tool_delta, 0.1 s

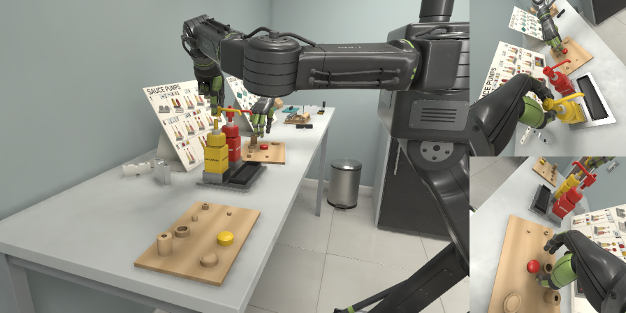R 115 293 1222, 0 100 0, -54 0 -84, 52, tips 15 13 125, 24 80 125, 6 80 125, -10 40 66, -22 39 59. L -53 150 902, 0 100 -1, -14 -1 -99, 19, tips 15 -29 124, 24 -63 126, 6 -63 125, -10 -43 56, -22 -41 51. Base. Camera 372, 0 31 95, 100 0 0

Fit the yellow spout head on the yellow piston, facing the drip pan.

R500500522500500500501t500500500i500500500m500500500r500500500l500500499 L499500502500501502485t503473490i498516494m500511495r500500500l500500500 B500500500
